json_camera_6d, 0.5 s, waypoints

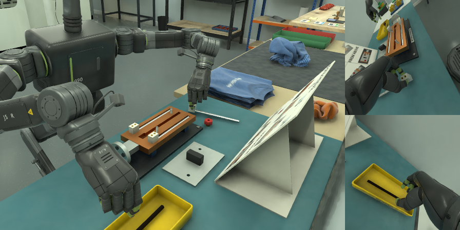R -99 176 532, -2 87 50, 79 32 -52, 20, tips 15 22 124, 16 71 125, 6 43 73, -10 41 64, -21 39 58. L 79 -40 1042, -2 86 50, 35 -47 81, 3, tips 15 -33 124, 16 -59 126, 7 -44 71, -10 -40 63, -21 -39 56. Base. Camera 1375, 2 -86 -50
{"right": {"position": [-0.099, 0.176, 0.532], "rotation": [0.607, -0.385, 0.695, 0.794, 0.319, -0.517], "gripper": 0.020, "thumb": [0.015, 0.022, 0.124], "index": [0.016, 0.071, 0.125], "middle": [0.006, 0.043, 0.073], "ring": [-0.010, 0.041, 0.064], "little": [-0.021, 0.039, 0.058]}, "left": {"position": [0.079, -0.040, 1.042], "rotation": [-0.937, -0.195, 0.289, 0.348, -0.466, 0.814], "gripper": 0.003, "thumb": [0.015, -0.033, 0.124], "index": [0.016, -0.059, 0.126], "middle": [0.007, -0.044, 0.071], "ring": [-0.010, -0.040, 0.063], "little": [-0.021, -0.039, 0.056]}, "base": [0.000, 0.000, 0.000]}

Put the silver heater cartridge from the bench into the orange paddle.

{"right": {"position": [-0.048, 0.110, 0.602], "rotation": [0.606, -0.386, 0.695, 0.795, 0.322, -0.515], "gripper": 0.019, "thumb": [0.015, 0.023, 0.125], "index": [0.016, 0.071, 0.125], "middle": [0.006, 0.043, 0.074], "ring": [-0.010, 0.040, 0.066], "little": [-0.021, 0.039, 0.059]}, "left": {"position": [0.080, -0.121, 0.992], "rotation": [-0.938, -0.194, 0.289, 0.347, -0.466, 0.814], "gripper": 0.000, "thumb": [0.020, -0.071, 0.105], "index": [0.023, -0.022, 0.105], "middle": [0.007, -0.044, 0.065], "ring": [-0.010, -0.041, 0.057], "little": [-0.021, -0.040, 0.053]}, "base": [0.000, 0.000, 0.000]}
